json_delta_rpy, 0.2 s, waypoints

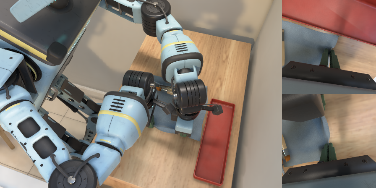R 439 -119 15, 18 4 -98, -1 -100 -4, 2. L 552 -119 13, 4 3 -100, -1 -100 -3, 8. Base. Camera 538 -565 771, -17 58 -79, 96 27 -1

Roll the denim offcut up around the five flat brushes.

{"right": {"position": {"x": 0.0, "y": 0.5, "z": -0.5}, "rotation": {"roll": 0.0, "pitch": 0.3, "yaw": 0.0}, "grip": 0.01}, "left": {"position": {"x": 0.5, "y": 0.1, "z": -1.0}, "rotation": {"roll": 0.0, "pitch": 0.1, "yaw": 0.0}}}
